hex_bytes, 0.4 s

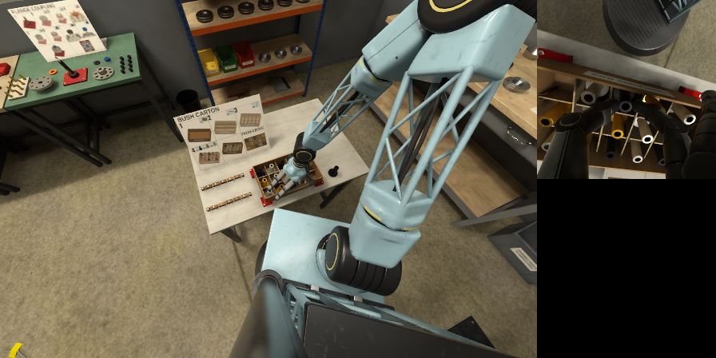R 121 810 368, -5 100 -4, -82 -6 -57, 21, tips 0 -24 175, 30 120 161, 0 19 177, -30 123 159. Base. Head 13 65. Camera 887, 0 90 43, 100 0 0

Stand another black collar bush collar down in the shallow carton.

800800800800800800D488007CA8038008007F6800831804800800800800800800800800
